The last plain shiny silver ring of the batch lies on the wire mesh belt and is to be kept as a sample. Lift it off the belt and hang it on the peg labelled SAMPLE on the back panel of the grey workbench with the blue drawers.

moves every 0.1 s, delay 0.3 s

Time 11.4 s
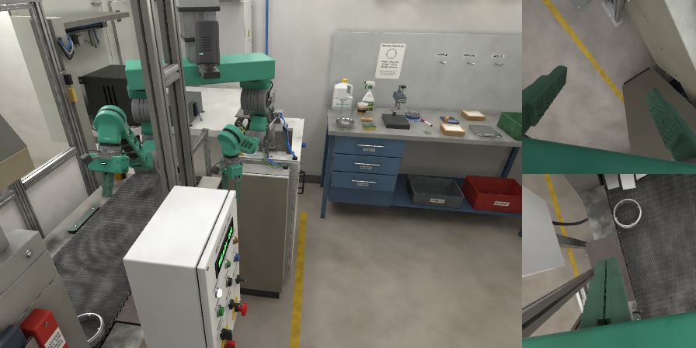C530 R380650464492590458402500519000e382663555 L470692536498600491449507586104e493670625

hold
hold
R495511496500501500540
R489523492500502500540e497514503
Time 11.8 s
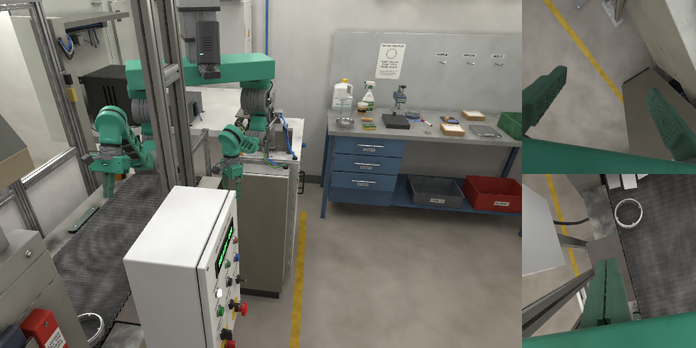C530 R379651465492590458402500519000e382663555 L469692537498600491449507586104e493670625

R483537488500502500540e495521505 Le500499500
R480543485499503500540
R478549483499503500540
R477548482498504501534
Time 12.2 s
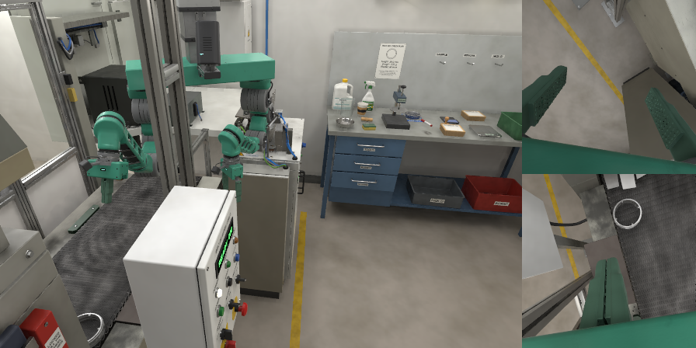C530 R376656463491590458402500521001e382666555 L469692537498600491449507586104e493670625

R477550482498503501500
R477552483499503501500
R477551483499503500500
R476551482499504500500
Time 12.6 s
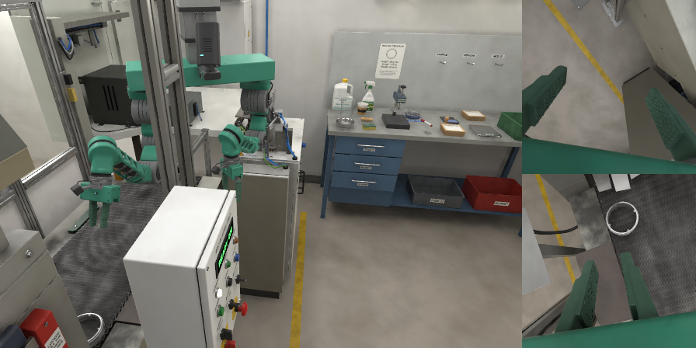C530 R368674456489590457403500525034e380676556 L469692537498600491449507586104e493670625

R476551482498504500500
R477551483498504501500
R477551483498503501500
R476551482499503501500
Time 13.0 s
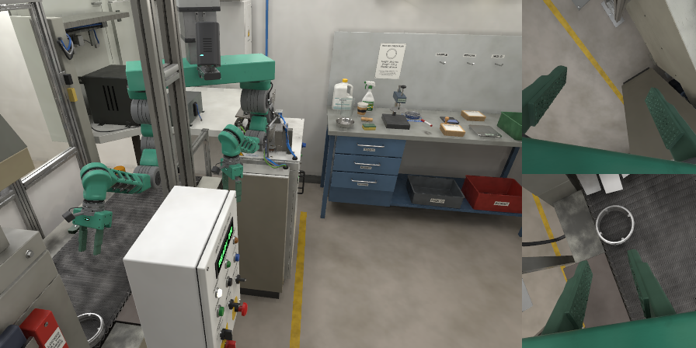C530 R359694449487589457404500529045e378683558 L469692537498600491449507586104e493670625

R476550482499503500500
R476550482498504501500
R477551483498504501500
R478549484499503501500
